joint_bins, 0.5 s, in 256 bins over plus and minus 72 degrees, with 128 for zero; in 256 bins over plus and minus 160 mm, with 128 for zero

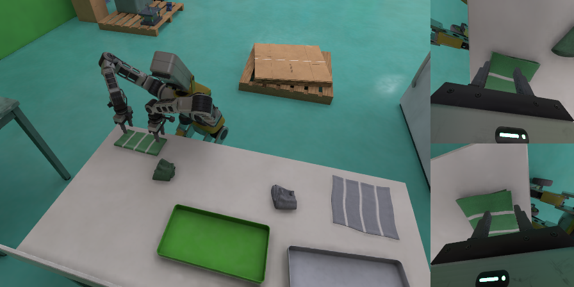R joints 143 40 -124 120 -54 77 132, 346 -154 856, 0 0 -100, -94 -35 0, 50. L joints 146 20 -115 122 -43 67 10, 281 43 858, 0 0 -100, 93 36 0, 50. Torso joints 182. Base. Camera 826 863 1822, -53 -42 -74, -62 79 0

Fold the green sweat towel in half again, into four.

118 122 147 122 132 138 76 115 132 134 114 112 140 140 166 116 127 128 128 128
